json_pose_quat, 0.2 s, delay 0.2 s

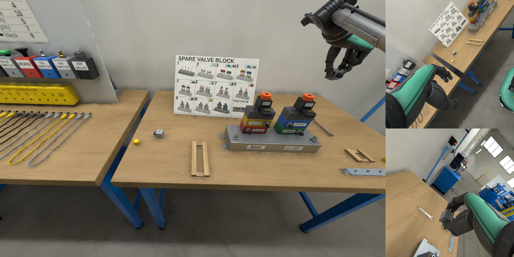R 618 -571 284, -1 -26 -97, 1 -97 26, 22, tips 16 29 124, 24 67 125, 7 66 125, -10 43 56, -22 42 51. L 269 330 302, -1 0 -100, -86 50 1, 55, tips 15 -12 124, 24 -81 125, 6 -82 126, -9 -40 66, -22 -39 59. Base. Camera 183 -10 429, 76 -10 -65, -11 -99 3
{"right": {"position": [0.618, -0.571, 0.284], "rotation": [0.129, 0.992, 0.003, -0.004], "gripper": 0.022, "thumb": [0.016, 0.029, 0.124], "index": [0.024, 0.067, 0.125], "middle": [0.007, 0.066, 0.125], "ring": [-0.010, 0.043, 0.056], "little": [-0.022, 0.042, 0.051]}, "left": {"position": [0.269, 0.330, 0.302], "rotation": [0.003, 0.498, -0.867, -0.002], "gripper": 0.055, "thumb": [0.015, -0.012, 0.124], "index": [0.024, -0.081, 0.125], "middle": [0.006, -0.082, 0.126], "ring": [-0.009, -0.040, 0.066], "little": [-0.022, -0.039, 0.059]}, "base": [0.000, 0.000, 0.000]}

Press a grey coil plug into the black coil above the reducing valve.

{"right": {"position": [0.618, -0.572, 0.283], "gripper": 0.008, "thumb": [0.020, 0.062, 0.109], "index": [0.021, 0.049, 0.119], "middle": [0.005, 0.050, 0.118], "little": [-0.021, 0.041, 0.051]}, "left": {"position": [0.269, 0.329, 0.303], "thumb": [0.015, -0.011, 0.124], "middle": [0.006, -0.082, 0.125], "ring": [-0.009, -0.040, 0.065]}, "base": [-0.005, 0.090, -0.068]}
